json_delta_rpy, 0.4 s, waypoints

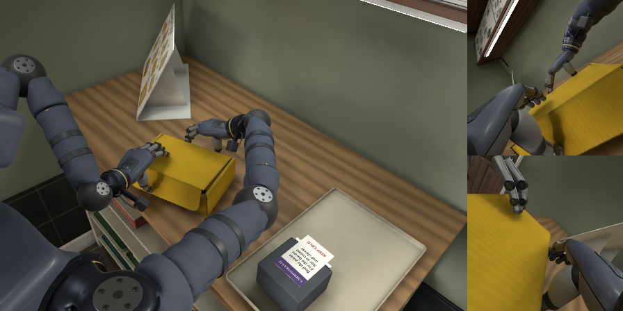R 656 -10 932, -1 34 -94, -2 94 34, 82, tips 15 -2 125, 21 95 125, 4 95 125, -13 96 122, -28 97 106. L 496 35 961, 61 1 -79, -79 -1 -61, 89, tips 15 6 124, 21 -98 126, 4 -97 126, -12 -98 122, -28 -98 106. Base. Camera -72 -450 1653, 69 31 -66, 44 -90 3

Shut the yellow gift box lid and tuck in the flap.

{"right": {"position": {"x": -1.4, "y": -0.1, "z": -0.4}, "rotation": {"roll": 0.1, "pitch": -0.1, "yaw": -0.2}, "thumb": {"thumb_x": 0.1, "thumb_y": 0.1, "thumb_z": 0.0}, "index": {"index_x": 1.3, "index_y": 0.9, "index_z": 0.2}, "middle": {"middle_x": 0.0, "middle_y": -0.2, "middle_z": 0.0}, "ring": {"ring_x": 0.0, "ring_y": 0.2, "ring_z": 0.0}, "little": {"little_x": 0.0, "little_y": 0.2, "little_z": 0.0}}, "left": {"position": {"x": 6.3, "y": 0.8, "z": 6.0}, "rotation": {"roll": -0.1, "pitch": 1.1, "yaw": -0.5}, "grip": 0.74, "thumb": {"thumb_x": -1.2, "thumb_y": -11.1, "thumb_z": 2.0}, "index": {"index_x": -0.1, "index_y": 0.0, "index_z": 0.0}, "middle": {"middle_x": 0.1, "middle_y": 0.2, "middle_z": 0.0}, "ring": {"ring_x": 0.0, "ring_y": -0.2, "ring_z": 0.0}, "little": {"little_x": 0.1, "little_y": -0.3, "little_z": 0.1}}, "base": {"forward": 0.1, "left": 0.0, "turn_left": 0.0}}
